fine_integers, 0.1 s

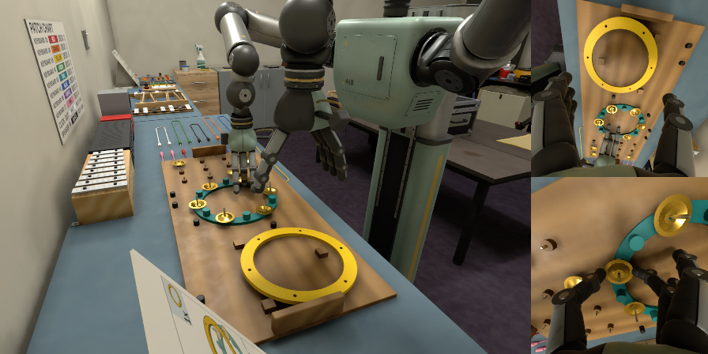R 477 -62 857, 1 3 -100, 34 94 3, 37, tips 0 -29 145, 23 80 143, 0 26 147, -23 81 144. L 510 280 1013, 0 0 -100, 100 0 0, 126, tips 0 76 145, 23 -74 147, 0 -74 147, -23 -74 147. Base. Camera 769 685 1239, -39 -81 -43, -90 44 0
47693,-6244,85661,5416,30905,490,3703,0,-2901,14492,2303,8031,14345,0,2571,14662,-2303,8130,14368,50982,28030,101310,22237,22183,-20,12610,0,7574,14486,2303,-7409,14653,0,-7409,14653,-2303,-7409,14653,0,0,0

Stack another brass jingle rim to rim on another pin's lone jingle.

47706,-6250,85671,5419,30901,484,2317,0,-2850,14492,2303,8057,14402,0,2528,14666,-2303,8097,14385,50999,28038,101297,22242,22187,-22,12610,0,7575,14485,2303,-7410,14652,0,-7410,14652,-2303,-7410,14652,4,1,2
